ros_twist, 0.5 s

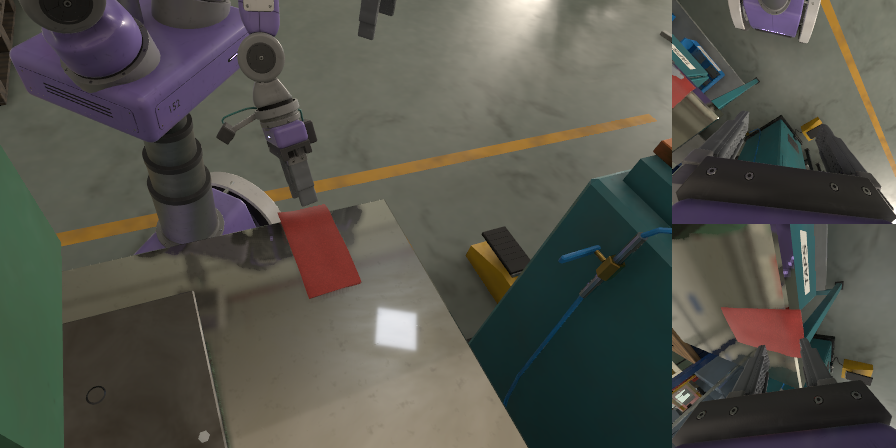R 439 -167 46, 48 -26 -84, -60 60 -53, 44. L 429 135 219, 0 0 -100, 0 100 0, 94. Camera 656 -646 607, -19 61 -77, 91 41 10

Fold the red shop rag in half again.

right_twist: {linear: {x: -0.045, y: 0.040, z: -0.037}, angular: {x: -0.28, y: -0.43, z: 0.09}}
right_gripper: {position: 0.044}
left_twist: {linear: {x: 0.000, y: 0.000, z: 0.000}, angular: {x: 0.00, y: 0.00, z: 0.00}}
left_gripper: {position: 0.094}
